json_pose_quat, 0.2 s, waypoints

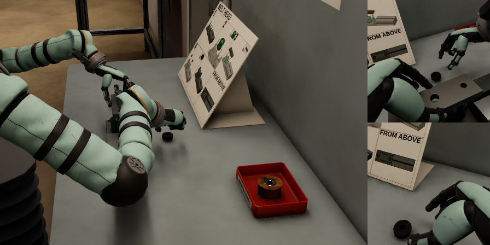R 533 -87 55, 25 55 -80, 91 -42 0, 28, tips 13 12 105, 13 67 105, 5 36 63. L 453 45 101, -24 -53 -81, -91 42 0, 21, tips 13 -16 104, 13 -63 105, 5 -37 53. Base. Camera -78 -1032 664, 50 73 -47, 82 -57 0
{"right": {"position": [0.533, -0.087, 0.055], "rotation": [0.171, -0.797, -0.513, -0.268], "gripper": 0.028, "thumb": [0.013, 0.012, 0.105], "index": [0.013, 0.067, 0.105], "middle": [0.005, 0.036, 0.063]}, "left": {"position": [0.453, 0.045, 0.101], "rotation": [0.257, 0.513, -0.802, 0.165], "gripper": 0.021, "thumb": [0.013, -0.016, 0.104], "index": [0.013, -0.063, 0.105], "middle": [0.005, -0.037, 0.053]}, "base": [0.000, 0.000, 0.000]}

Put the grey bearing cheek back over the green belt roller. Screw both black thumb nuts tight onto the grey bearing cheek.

{"right": {"thumb": [0.013, 0.011, 0.105]}, "left": {"position": [0.453, 0.046, 0.095], "gripper": 0.006, "thumb": [0.015, -0.042, 0.096], "index": [0.016, -0.038, 0.097]}}
